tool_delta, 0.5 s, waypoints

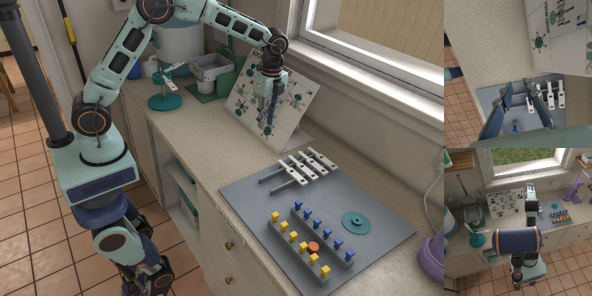R 151 610 899, -1 100 0, 82 0 57, 30. Base. Camera 793, 0 63 78, 100 0 0

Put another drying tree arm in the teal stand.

R417518553499500507500
